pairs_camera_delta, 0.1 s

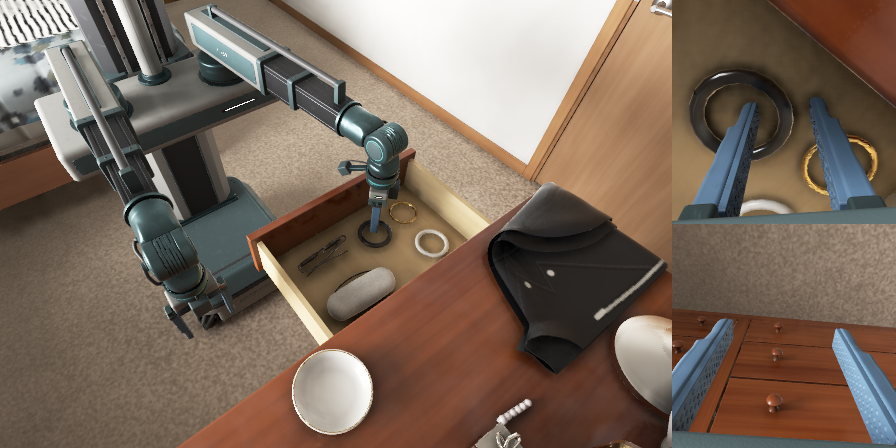R -252 192 773, -1 61 79, 80 -47 37, 80. L 96 -10 934, 0 61 79, 19 -78 60, 40. Camera 744, 1 -61 -79

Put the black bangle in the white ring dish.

R: position x=+0 y=+0 z=+0 rotation rx=-0.1 ry=+0.0 rz=+0.0 | L: position x=+3 y=-1 z=+0 rotation rx=-0.1 ry=+0.0 rz=+0.0 grip=-35
